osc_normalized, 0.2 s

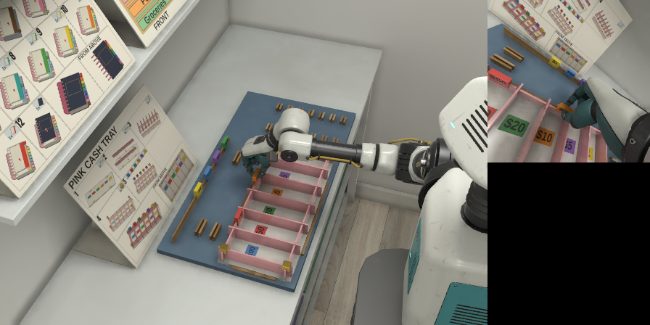R 450 -493 96, -2 -1 -100, 98 -18 -2, 0, tips 15 36 124, 16 56 126, 6 45 63, -10 43 56, -22 41 51. Base. Camera 193 626 1261, 18 -69 -70, -97 -23 -2

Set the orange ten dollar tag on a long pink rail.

[-0.001, 0.002, -0.032, 0.000, 0.000, 0.000, 1.00, 0.000, 0.000, 0.000, 0.000, 0.000, 0.000, 0.000, 0.000, 0.000, 0.000, 0.000, 0.000, 0.000, 0.000, 0.000, 0.000, 0.000, 0.000]
